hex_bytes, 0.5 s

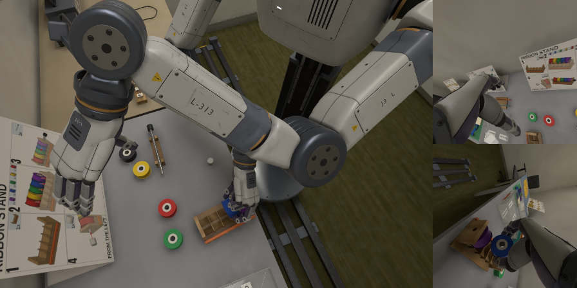R 20 716 184, -51 82 -26, 46 0 -89, 50, tips 15 13 124, 24 78 125, 7 78 126, -10 42 56, -22 42 51. L -197 377 158, 0 100 0, 65 0 76, 96, tips 15 12 123, 21 -106 124, 4 -106 125, -13 -107 122, -28 -104 102. Base. Camera 814, -3 88 47, 100 4 0

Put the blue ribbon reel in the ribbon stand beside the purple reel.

8CB8049187FB7E4804A1D800800800800800800800800800800800800800800800800800800800800800000800800800800800800800800800800800800800800800800800800
